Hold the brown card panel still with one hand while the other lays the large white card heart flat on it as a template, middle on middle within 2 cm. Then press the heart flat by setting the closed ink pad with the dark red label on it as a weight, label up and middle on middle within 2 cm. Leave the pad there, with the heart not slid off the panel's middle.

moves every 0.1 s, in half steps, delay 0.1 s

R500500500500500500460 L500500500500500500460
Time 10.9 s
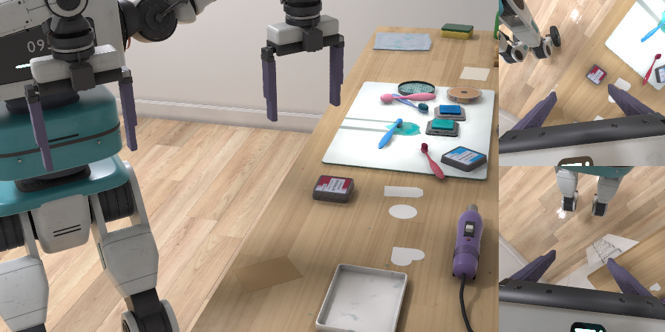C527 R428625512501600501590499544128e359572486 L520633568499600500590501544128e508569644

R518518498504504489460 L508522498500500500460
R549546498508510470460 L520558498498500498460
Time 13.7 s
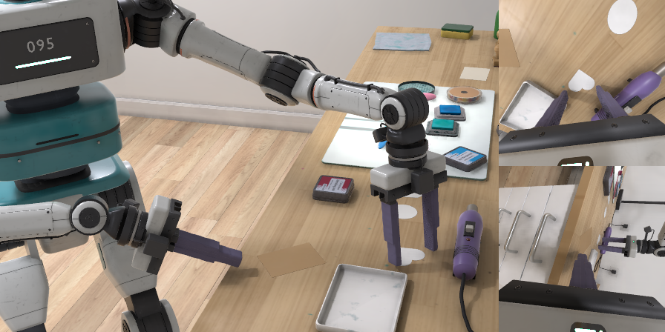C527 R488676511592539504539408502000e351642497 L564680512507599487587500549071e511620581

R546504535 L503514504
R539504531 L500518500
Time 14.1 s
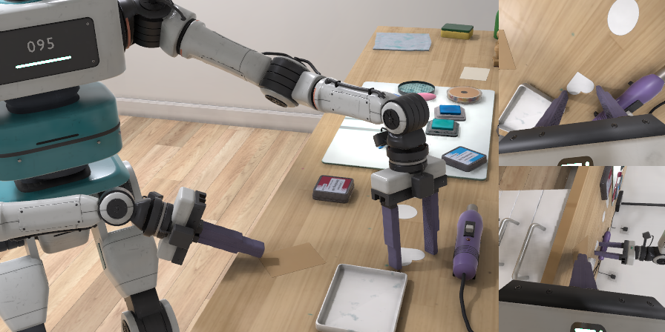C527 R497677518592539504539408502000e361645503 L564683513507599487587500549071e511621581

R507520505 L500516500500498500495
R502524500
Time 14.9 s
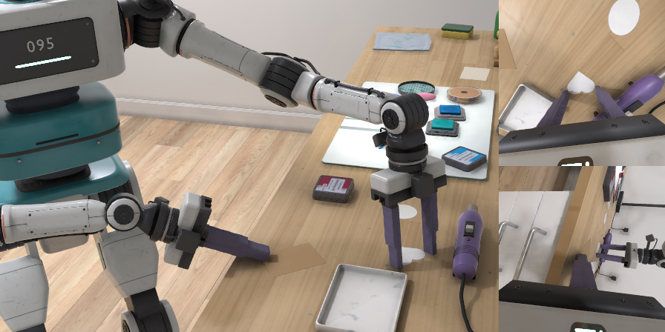C527 R498681520592539504538408502000e363647506 L564682513507599487587500550067e511621581

L502480498
hold
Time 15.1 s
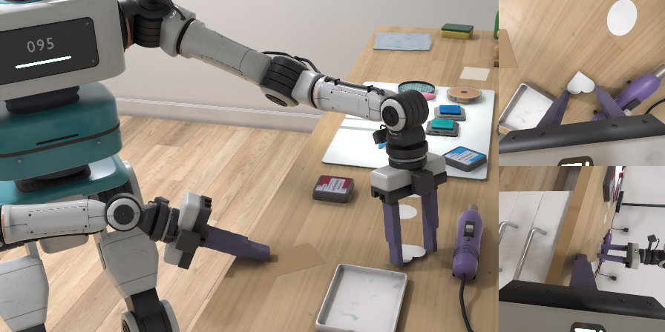C527 R498681520592538504538408502000e363647506 L564681513508599487587500550067e511621581

L500496500
hold
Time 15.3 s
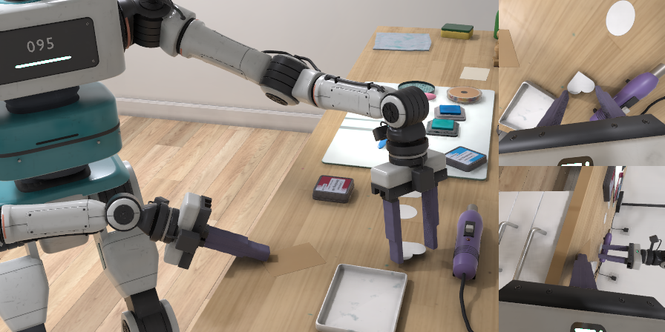C527 R498681520592539504538408502000e363647506 L564679513508599487587500550067e511620581

hold
L471486498500502502500
L440472498500506502500
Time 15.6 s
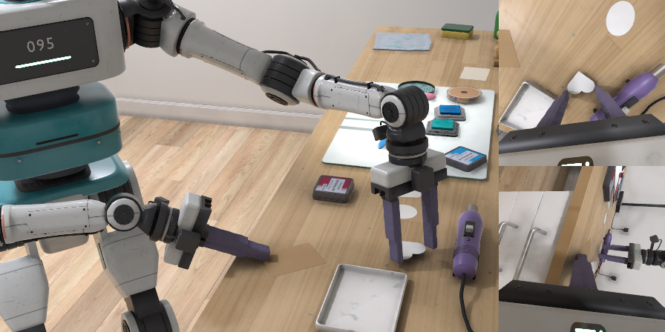C527 R498681520592539504538408502000e363647506 L564679513508599487587500550067e511620581

L423478502500508500500
L412490500500510502500
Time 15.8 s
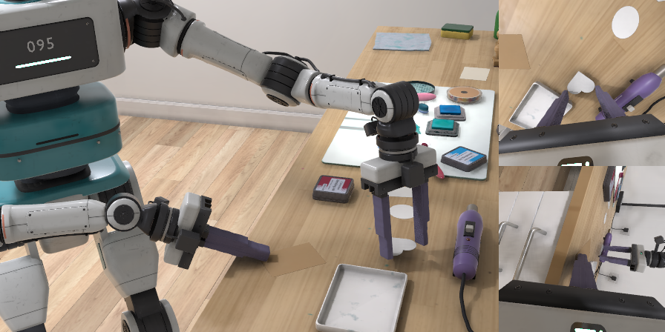C527 R498681520592538504538408502000e363647506 L558676512507599487588500548067e512623585

L406498499500510502500
L406500499500510502500
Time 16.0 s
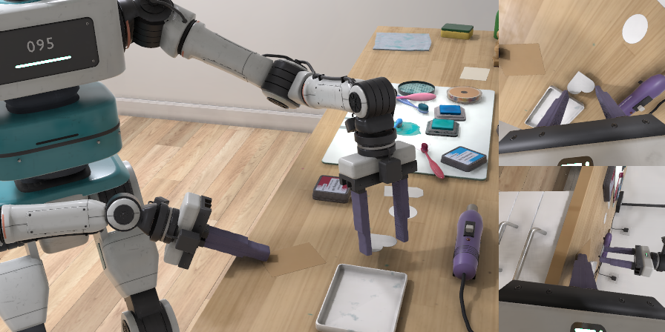C527 R498681520592539504538408502000e363647506 L548675512507599486590500545067e512626589

L406502499500510502500
L405504497501510504500
